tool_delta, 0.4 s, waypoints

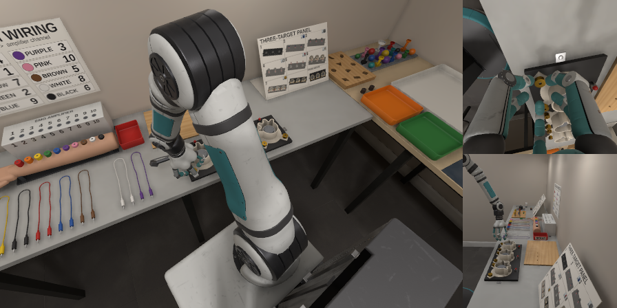R -156 746 486, 15 97 19, 59 -24 77, 42, tips 0 -29 146, 28 -9 147, 17 24 146, -17 23 146, -27 -9 147. Base. Head -37 54. Camera 816, 0 81 59, 100 0 0

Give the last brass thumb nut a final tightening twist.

R495515430510500500518t500491500i508497500m505507500r495507500l491497500 B500500500 E501499
